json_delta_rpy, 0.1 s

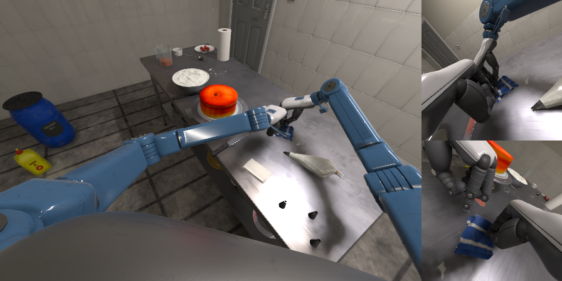R 885 -209 24, -6 7 -100, 35 94 4, 0, tips 14 70 171, 26 70 178, 4 76 179, -18 70 173, -39 72 155. L 788 -159 64, 27 -24 -93, -87 36 -34, 0, tips 30 -63 114, 24 -68 177, 8 -62 105, -14 -57 94, -31 -55 84. Camera 135 17 653, 65 16 -75, 23 -97 0

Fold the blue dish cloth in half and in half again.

{"right": {"position": {"x": -0.6, "y": 0.0, "z": -0.2}}, "left": {"position": {"x": 3.9, "y": -2.0, "z": -7.0}}}
